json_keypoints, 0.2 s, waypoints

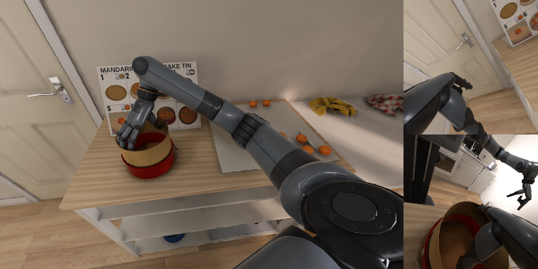R 579 -64 118, 3 -3 -100, -50 87 -4, 96, tips 18 -17 119, 32 130 106, 6 131 108, -20 127 107. L 563 381 154, 0 0 -100, -100 0 0, 66, tips 17 11 123, 28 -100 125, 6 -44 75, -13 -40 67. Base. Head -28 43. Camera 124 -39 516, 65 -34 -68, -47 -88 0
{"right": {"points": [575.1, -59.9, 237.8, 608.0, -113.8, 120.4, 550.2, -13.4, 115.4], "thumb": [18.5, -17.3, 119.0], "index": [31.8, 130.0, 106.1], "middle": [5.6, 130.7, 107.7], "ring": [-20.1, 127.0, 106.7]}, "left": {"points": [563.0, 381.2, 273.6, 520.2, 381.4, 153.5, 606.4, 381.4, 153.7], "thumb": [17.3, 10.9, 122.6], "index": [28.4, -99.8, 125.5], "middle": [5.6, -43.9, 75.2], "ring": [-13.1, -40.4, 66.7]}, "base": [0.0, 0.0, 0.000], "head": [-0.489, 0.749]}

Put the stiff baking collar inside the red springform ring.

{"right": {"points": [571.9, -58.0, 231.5, 606.5, -112.9, 115.1, 548.9, -12.4, 108.4], "thumb": [27.3, -57.9, 77.6], "index": [32.0, 129.9, 106.2], "middle": [5.6, 144.7, 97.7], "ring": [-23.1, 154.2, 77.6]}, "left": {"points": [562.8, 381.2, 273.8, 519.7, 381.3, 153.7, 606.4, 381.4, 153.9], "thumb": [17.6, 10.5, 122.7], "index": [29.2, -103.5, 124.1], "middle": [5.6, -43.5, 75.4], "ring": [-12.9, -40.4, 66.6]}, "head": [-0.488, 0.750]}
